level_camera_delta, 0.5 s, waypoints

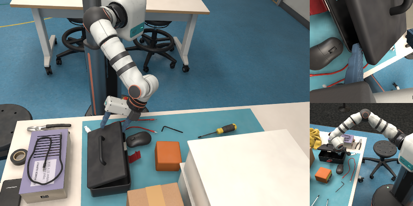R -41 703 530, -37 91 -22, -90 -40 -16, 71. Camera 1585, 9 72 69, 99 -12 0

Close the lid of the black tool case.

R513538503498498506500
